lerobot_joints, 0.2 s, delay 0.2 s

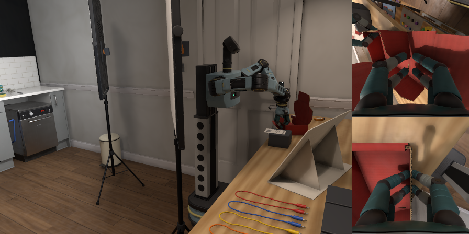R joints 100 10 -111 94 98 -69 -127, 427 26 864, 3 2 -100, -88 -47 -4, 0, tips 19 -6 130, 19 7 130, -19 6 130, -19 -6 130. L joints -33 114 -6 124 -6 17 75, 400 218 853, 30 -67 -68, -28 62 -74, 10, tips 18 12 131, 19 -14 132, -19 -11 131, -19 11 131. Torso joints 656. Base. Camera 742 -1769 1392, -52 82 -25, 85 53 -4
{"right_j1.pos": 100.5, "right_j2.pos": 10.2, "right_j3.pos": -111.2, "right_j4.pos": 94.2, "right_j5.pos": 97.6, "right_j6.pos": -68.8, "right_j7.pos": -126.8, "right_grip.pos": 0, "right_thumb_x.pos": 18.6, "right_thumb_y.pos": -5.5, "right_thumb_z.pos": 129.8, "right_index_x.pos": 18.6, "right_index_y.pos": 6.7, "right_index_z.pos": 130.4, "right_middle_x.pos": -18.6, "right_middle_y.pos": 6.4, "right_middle_z.pos": 130.2, "right_ring_x.pos": -18.6, "right_ring_y.pos": -5.8, "right_ring_z.pos": 130.1, "left_j1.pos": -33.1, "left_j2.pos": 113.9, "left_j3.pos": -5.7, "left_j4.pos": 123.9, "left_j5.pos": -6.3, "left_j6.pos": 17.1, "left_j7.pos": 74.9, "left_grip.pos": 9, "left_thumb_x.pos": 18.4, "left_thumb_y.pos": 11.6, "left_thumb_z.pos": 130.8, "left_index_x.pos": 18.6, "left_index_y.pos": -14.3, "left_index_z.pos": 132.3, "left_middle_x.pos": -18.6, "left_middle_y.pos": -11.2, "left_middle_z.pos": 131.4, "left_ring_x.pos": -18.6, "left_ring_y.pos": 11.2, "left_ring_z.pos": 131.2, "t1.pos": 655.8, "forward.pos": 0.0, "left.pos": 0.0, "turn_left.pos": 0.0}

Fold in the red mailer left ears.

{"right_j1.pos": 100.5, "right_j2.pos": 10.2, "right_j3.pos": -111.2, "right_j4.pos": 94.2, "right_j5.pos": 97.6, "right_j6.pos": -68.8, "right_j7.pos": -126.7, "right_grip.pos": 0, "right_thumb_x.pos": 18.7, "right_thumb_y.pos": 17.6, "right_thumb_z.pos": 115.7, "right_index_x.pos": 18.6, "right_index_y.pos": -29.7, "right_index_z.pos": 101.0, "right_middle_x.pos": -18.6, "right_middle_y.pos": -29.2, "right_middle_z.pos": 102.2, "right_ring_x.pos": -18.6, "right_ring_y.pos": 28.3, "right_ring_z.pos": 103.2, "left_j1.pos": -18.7, "left_j2.pos": 112.1, "left_j3.pos": -21.4, "left_j4.pos": 119.0, "left_j5.pos": -5.2, "left_j6.pos": 24.9, "left_j7.pos": 71.8, "left_grip.pos": 7, "left_thumb_x.pos": 18.4, "left_thumb_y.pos": 11.8, "left_thumb_z.pos": 130.9, "left_index_x.pos": 18.6, "left_index_y.pos": -12.7, "left_index_z.pos": 131.6, "left_middle_x.pos": -18.6, "left_middle_y.pos": -11.1, "left_middle_z.pos": 131.4, "left_ring_x.pos": -18.6, "left_ring_y.pos": 11.6, "left_ring_z.pos": 131.4, "t1.pos": 655.8, "forward.pos": 0.1, "left.pos": 0.1, "turn_left.pos": 0.0}
